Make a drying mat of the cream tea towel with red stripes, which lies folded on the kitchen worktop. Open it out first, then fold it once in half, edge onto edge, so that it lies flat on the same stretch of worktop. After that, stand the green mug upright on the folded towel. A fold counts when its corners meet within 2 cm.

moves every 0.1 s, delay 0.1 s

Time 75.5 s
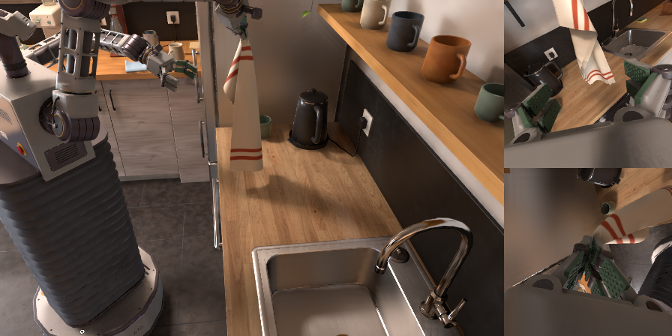C538 R489584531512570571445564446002e384557512 L440635557584536460457500410112e311625640

hold
hold
hold
hold
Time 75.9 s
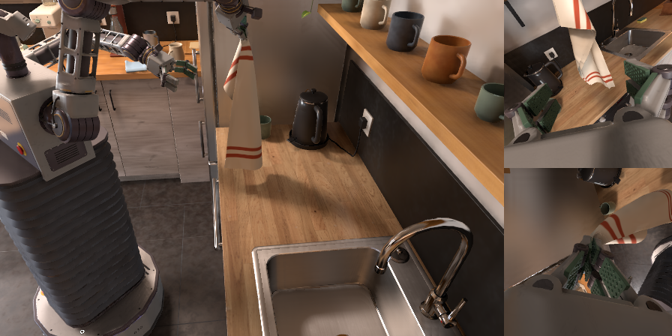C538 R489584531512570571445564446002e384557512 L440635557584536460457500410112e311625640

hold
hold
hold
hold
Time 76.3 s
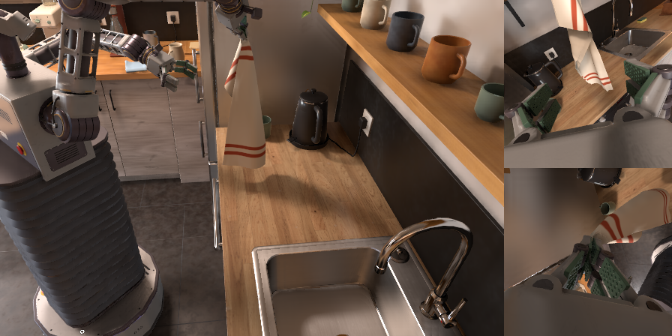C538 R489584531512570571445564446002e384557512 L440635557584536460457500410112e311625640

hold
hold
hold
hold
